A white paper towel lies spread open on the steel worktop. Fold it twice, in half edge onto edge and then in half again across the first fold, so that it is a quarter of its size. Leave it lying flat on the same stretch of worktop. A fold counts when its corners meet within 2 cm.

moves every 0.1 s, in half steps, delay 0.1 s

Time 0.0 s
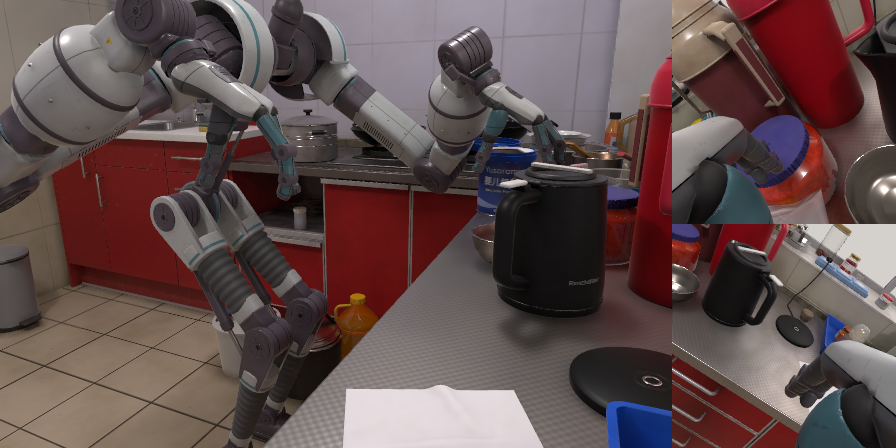C515 R469532430500600499590499456119t521486652i530630654m506630655e352536469 L590542506500600500411500545119t521514652i530370654m506370654e572559608

hold
Ri499500500m500498500
Ri497500500m500476498
Ri494500500m501446482
Ri493500499m502434454
Rm502452449
Rm502479463
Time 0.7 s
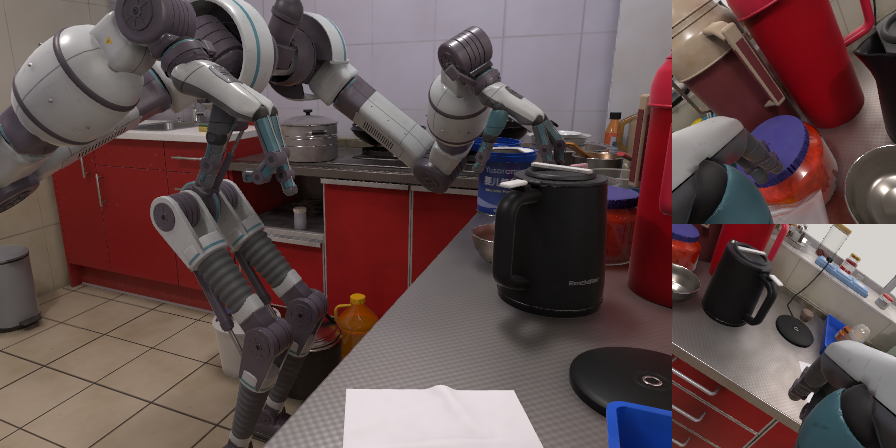C515 R469532430500600499590499456086t521486652i522626654m507560613e352536469 L590542506500600500411500545119t521514652i530370654m506370654e572559608

hold
Rm500498492
Rm500500494
hold
R501502498
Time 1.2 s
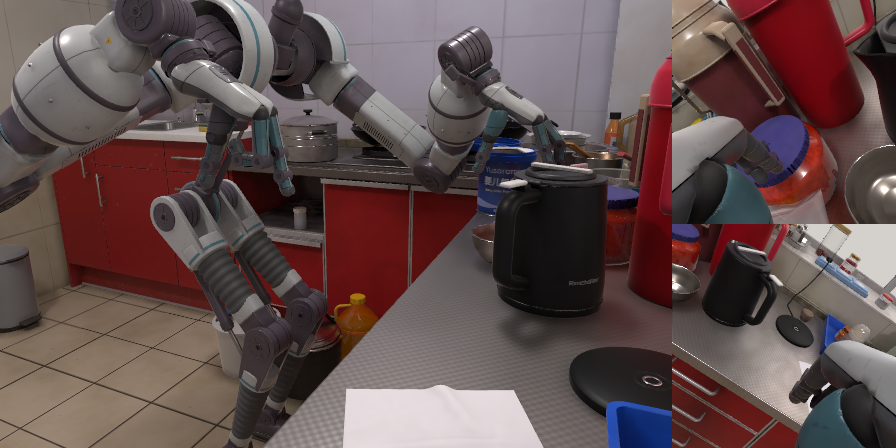C515 R469532430500600499590499456083t521486652i522625654m508554594e352536469 L590542506500600500411500545119t521514652i530370654m506370654e572559608

R504504495502502501500
R505506489502506499500e509508496
R507508483502508499500e514516495
R508510479502508499500e518518495
R512512478504510499500e519516491
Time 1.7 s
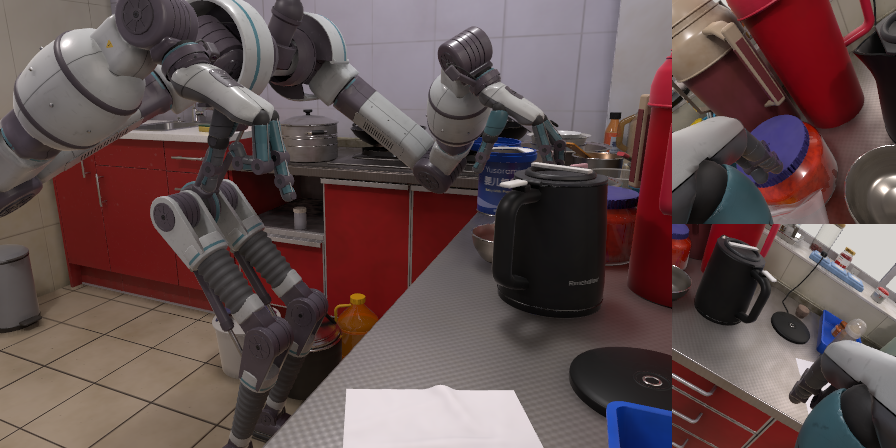C515 R471533427501600502587500451083t521486652i522625654m508554593e354538468 L590542506500600500411500545119t521514652i530370654m506370654e572559608

R514516473505512497500e523518492
R516520471507514498500e525522490
R519522468507514498500e530524490
R522524465506516500500e533524486
R525526461506518500500e535526485
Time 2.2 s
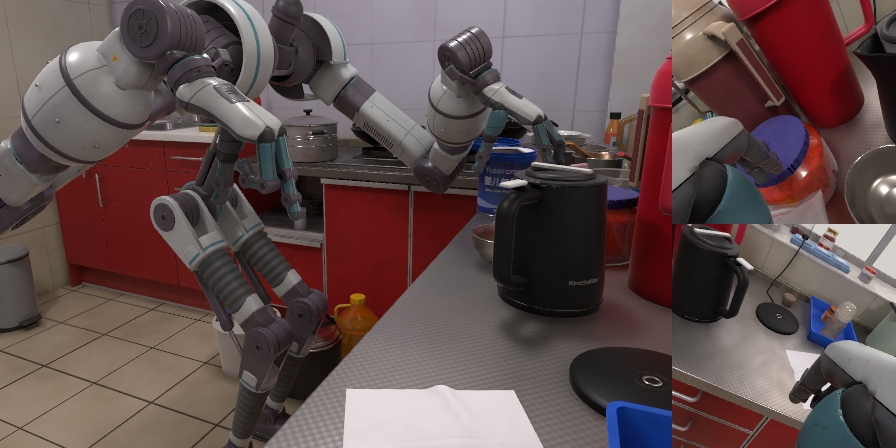C515 R474538420503600507582502442083t521486652i522625654m508554593e359542466 L590542506500600500411500545119t521514652i530370654m506370654e572559608

R528528460506520500500e540526484
R530530459506520500500e542528485
R532530459506520500500e546526484
R536532458508520500500e548526482
R541532457506522500500e551524481
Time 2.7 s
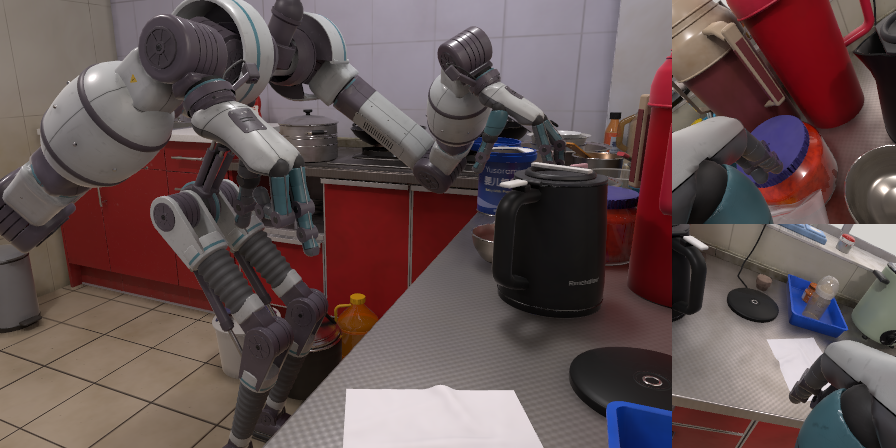C515 R483546409505599514569507428083t521486652i522625654m508554593e372550460 L590542506500600500411500545119t521514652i530370654m506370654e572559608

R543534458506522502500e553522479
R545534458506522502500e558522479
R547530459505522504500e560518477
R549530459503524503500e560516479
R550528462501524502500e560512479
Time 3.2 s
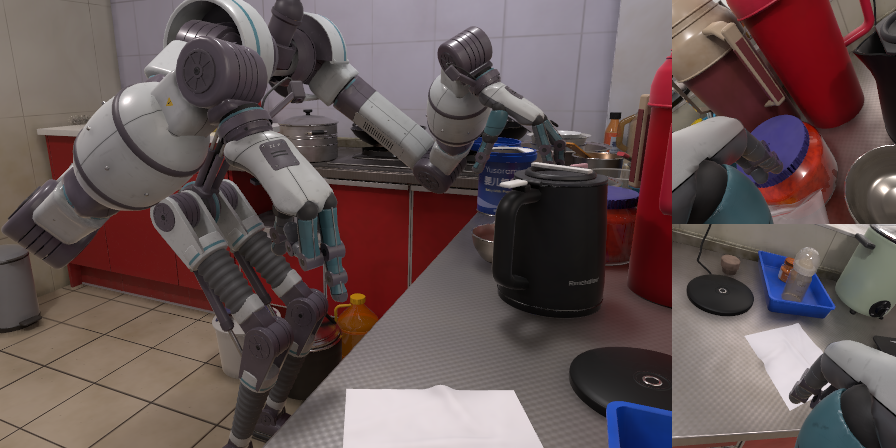C515 R494554398506598519553513416083t521486652i522625654m508554593e387555454 L590542506500600500411500545119t521514652i530370654m506370654e573559608

R552528462501522504500e560510479
R552524462500522506500e562506478
R551520464498522506500e560502477
R551518466499522504500e558502479
R548516468496522505500e557500481
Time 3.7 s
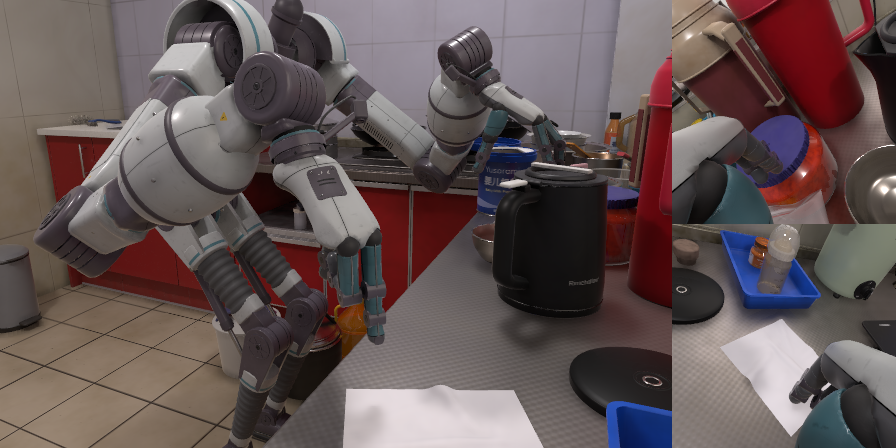C515 R507560388506598520534517408083t521486652i522625654m508554593e403556447 L590542506500600500411500545119t521514652i530370654m506370654e572559608

R546510467496520505500
R544508469495520505500
R541504470495520505500
R540502474493518504500
R537498473493516504500
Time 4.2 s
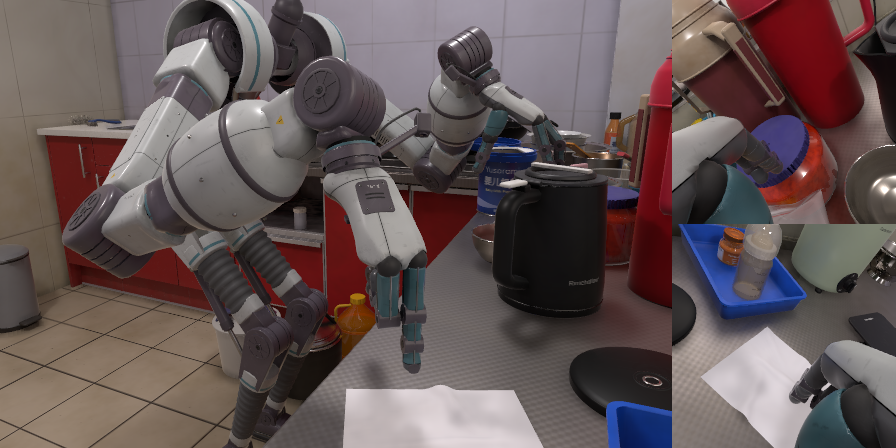C515 R517562380504598517518516403083t521486652i522625654m508554593e414554443 L590542506500600500411500545119t521514652i530370654m506370654e572559608

R534498476493516504500
R529496477493516504500e537484485
R527494478493514504500e531484486
R522492479493512504500e528484487
R519494483493510504500e525488490
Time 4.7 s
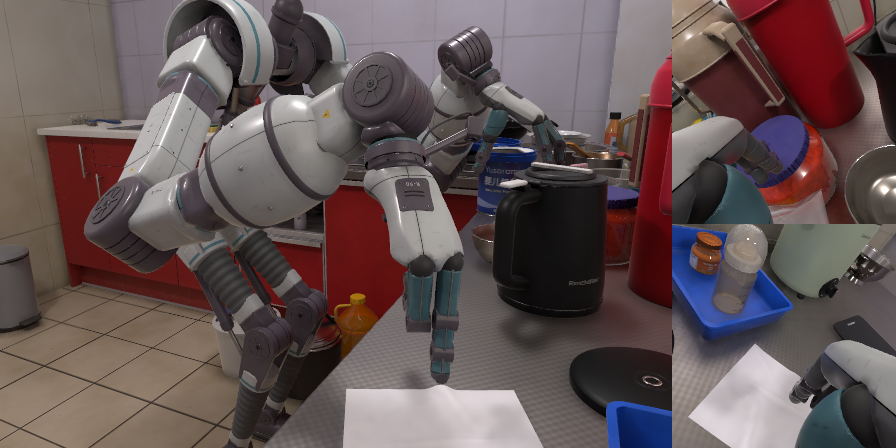C515 R524560373502599510502510401083t521486652i522625654m508554593e426550438 L590542506500600500411500545119t521514652i530370654m506370654e572559608

R516492486493510502500e521490491
R514494487494508500500e517492492
R511494489496506501500e514492494
R508494492496504501500
R505496495498504501500
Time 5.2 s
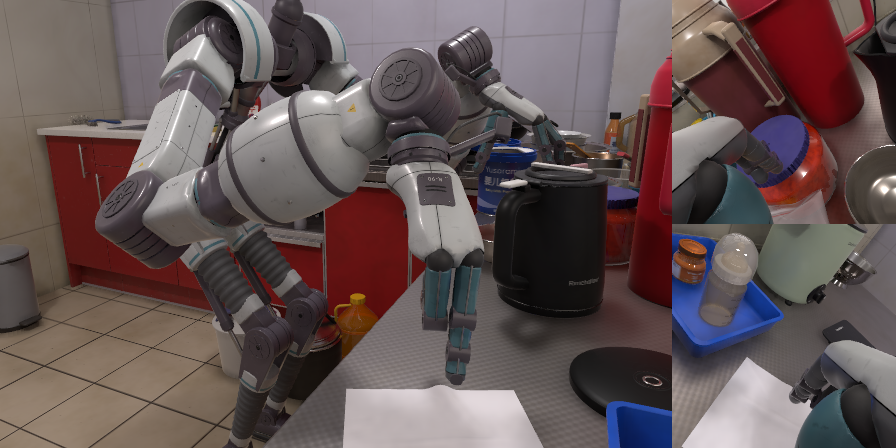C515 R528559369500600506496506400083t521486652i522625654m508554593e430548436 L590542506500600500411500545119t521514652i530370654m506370654e573559608

R502500499
hold
hold
hold
R500502494t500501500i499498500
R499506489t500504501i499495500
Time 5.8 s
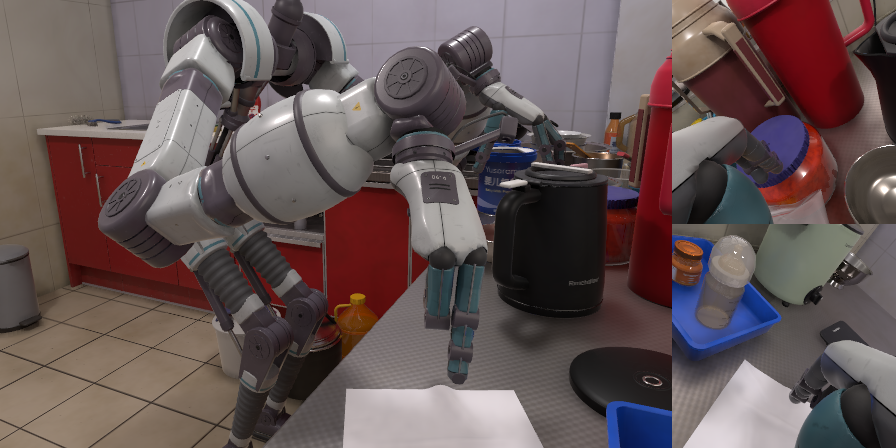C515 R528559368500600505495505400082t521487652i522624655m508554593e432547436 L590542506500600500411500545119t521514652i530370654m506370654e572559608

R498508485t500508501i500493500
R498508485t500510501i500494499
R497506487t500511500i500495498
R497508487t500510500i500494499
R497508487t500510500i500492500
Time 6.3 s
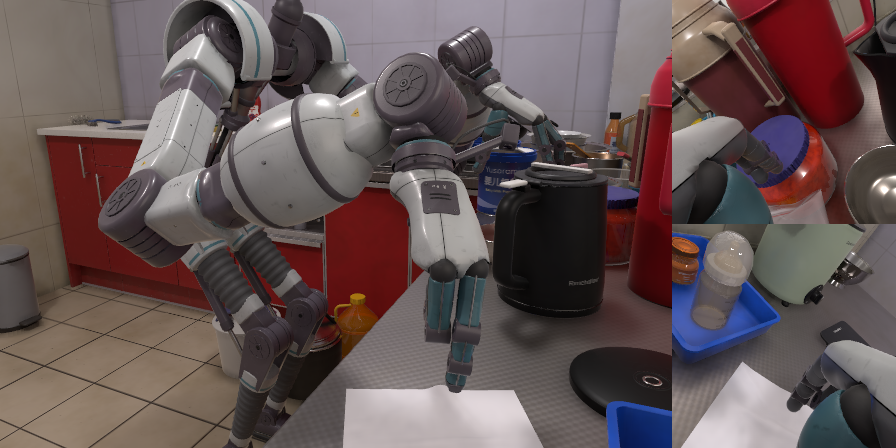C515 R527561365500600506495505400061t522501653i521612654m508554593e432547436 L590542506500600500411500545119t521514652i530370654m506370654e572559608

R498508485t500511500i500494500
R497506487t500505500i500495500
R497506487t500504500i500497500
R497508487i500497500
R498508485t500508500i501491500m500500498
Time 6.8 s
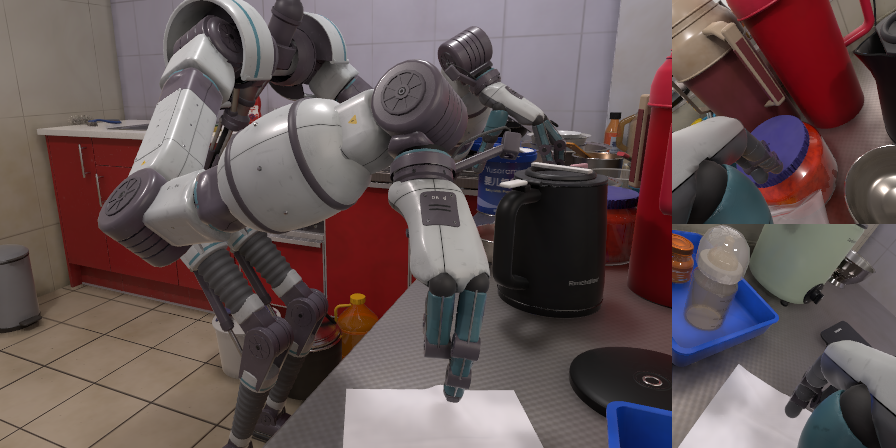C515 R527562362500600506495506400049t522510653i522604655m508554593e432547436 L590542506500600500411500545119t521514652i530370654m506370654e572559608

R498508485t500502500i500499500m500500501
R498510483498500499500m500500501
R494526469494500500500
R491544456490498499500
R493546459492498500500i500501500
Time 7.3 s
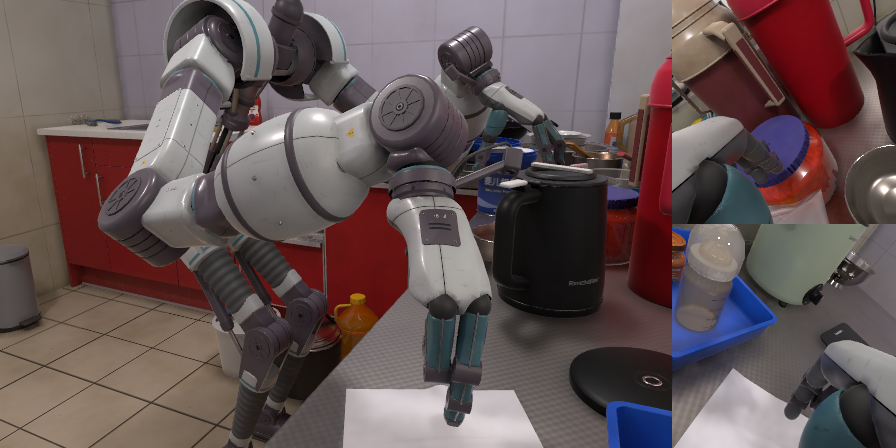C515 R526567356500600503495503400045t522513653i522602655m508554593e432547436 L590542506500600500411500545119t521514652i530370654m506370654e572559608

R495538472
R499530487
R499526498
R499524502
R499520502e493502502
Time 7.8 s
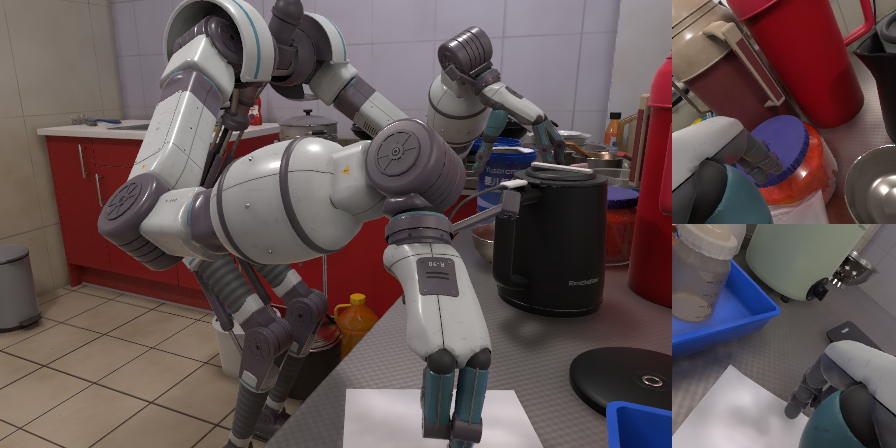C515 R525576351500600500496500400045t522513653i522603655m508555593e431550438 L590542506500600500411500545119t521514652i530370654m506370654e572559608

R500514500
R500510500
hold
hold
R498506506502484501500
R494504513502468501500
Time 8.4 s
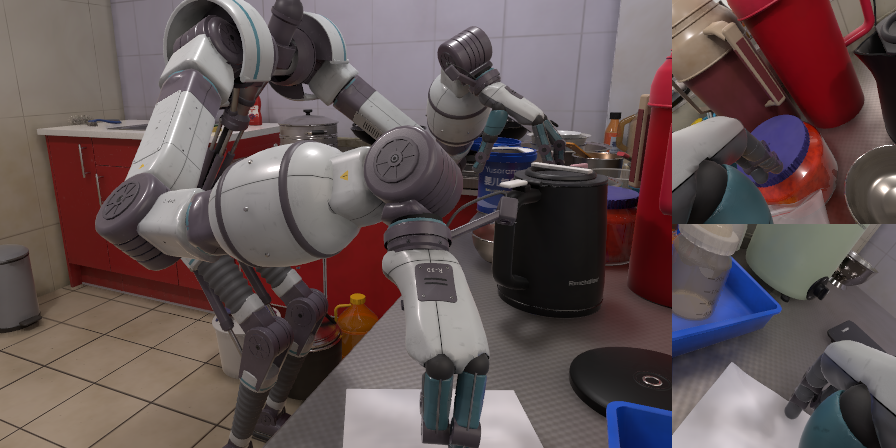C515 R525576351500600499496499400046t522513653i521603654m508555593e428549437 L590542506500600500411500545119t521514652i530370654m506370654e572559608

R490502520502460501500t499500500
R488502528502460499500
R484502535502460499500
R481502540502460499500i500498500
R477502547502458499500
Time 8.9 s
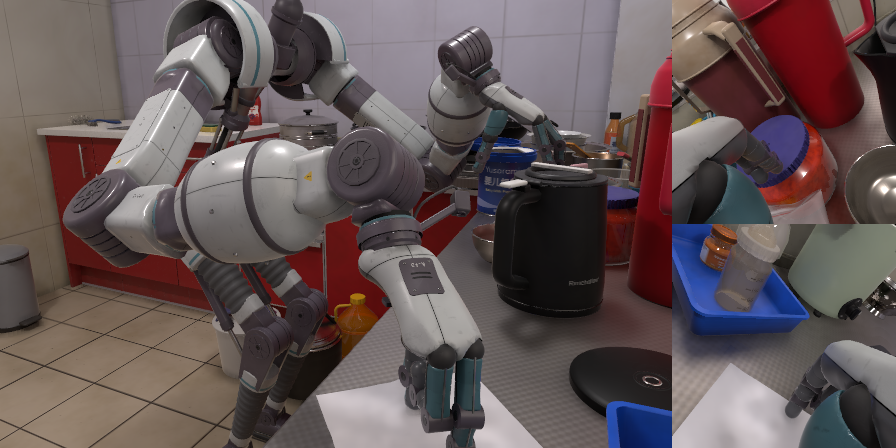C515 R523576356500600499527499404046t521513653i521604655m508555593e417547438 L591542506500600500411500545119t521514652i530370654m506370654e572559608

R477502552502458499500
R475502553502460501500
R477502554502460501500
R478502550502460499500t501500500
R479502546504460499500
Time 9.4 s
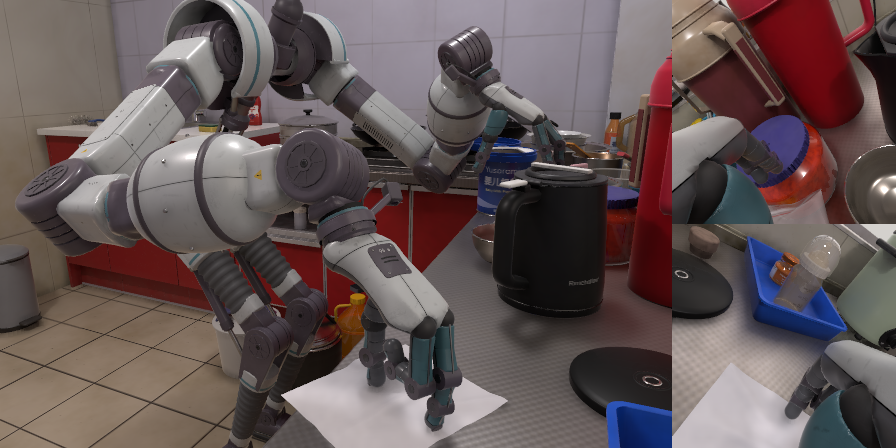C515 R517576369500600499559499419045t521513653i521603655m508555593e399543440 L590542506500600500411500545119t521514652i530370654m506370654e572559608

R481502538504458501500
R486502529502458501500
R490502522502460499500
R491498518501462496500t500502500i501498500
R486478515495478486500t500503500i501497500m500500499
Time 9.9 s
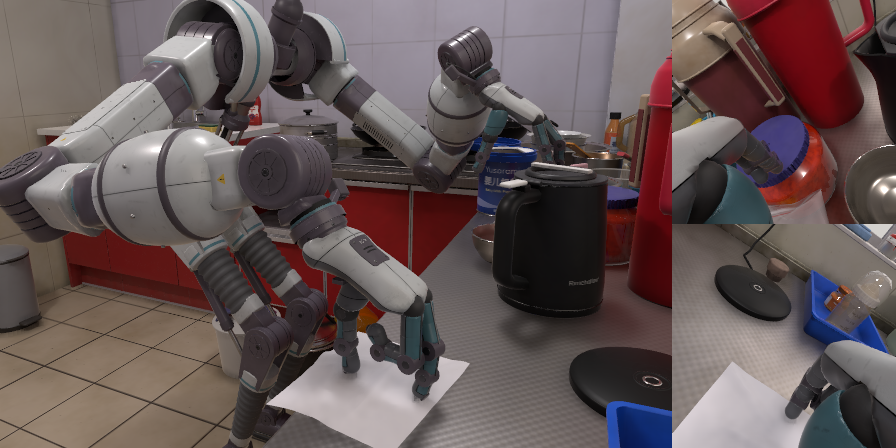C515 R514576378500600499584499445045t522513653i521603654m508555593e389538441 L590542506500600500411500545119t521514652i530370654m506370654e572559608

R475458514491494473500t500507500i501493500m500500497
R459456520489504466500t500511500i500490500m500499496
R444468524489506464500t499500500i499499500m500500501
R436484528489506464500t499500500i499500500
R434496527487506465500t500501500i500498500
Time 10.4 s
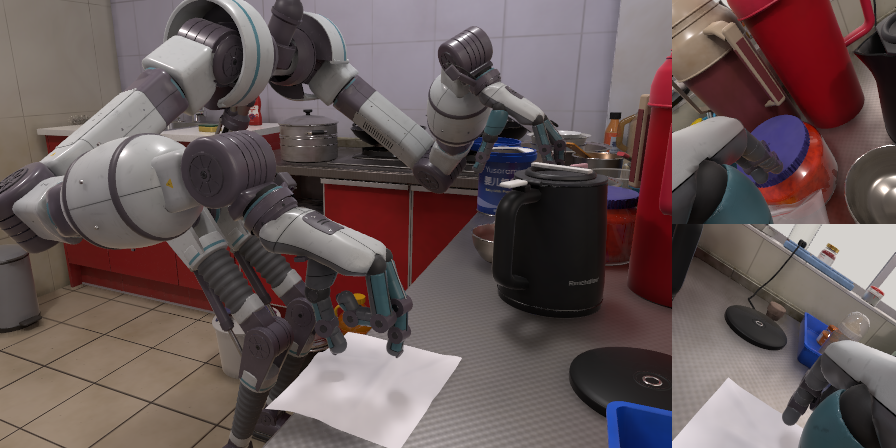C515 R506568384525596490584473453034t521520653i522596655m508554591e374553461 L590542506500600499411500545119t521514652i530370654m506370654e572559608

R438508529487506465500t501506500i501492500m500500498
R443516528487506463500t500502500i500498500m500500501
R450526524487506463500t500503500i500497500m500500501e475566622
R460534518487506463500i500498500m500500501e486556610
R473538513487506463500t500505499i500493499m500500498e496550596
